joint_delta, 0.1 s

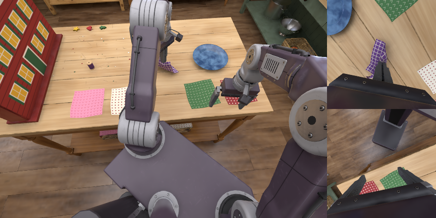R joints -34 27 96 0 56 -1, 384 31 138, 0 0 -100, -57 82 0, 110. L joints 31 46 77 0 55 56, 456 428 74, 1 0 -100, -100 4 -1, 3. Torso joints 607. Camera -10 42 698, 34 28 -90, 64 -77 0

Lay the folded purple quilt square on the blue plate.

R500500500500499500500 L505495509502502464503
